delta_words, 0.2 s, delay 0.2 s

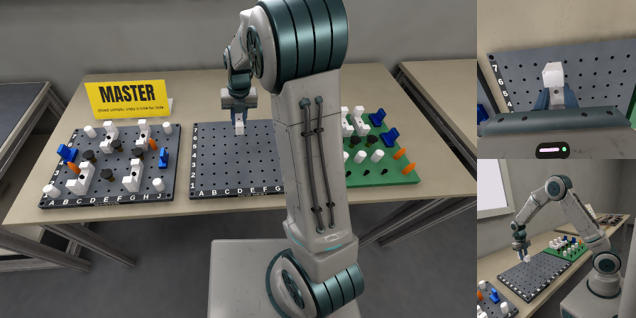R 1 546 553, 0 100 1, 100 0 7, 26. Base. Head -1 54. Camera 644, 0 81 58, 100 0 0

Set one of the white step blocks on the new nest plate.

R left 12 down 32 near 1 tipaway 0 close 26 B500500500 E499500
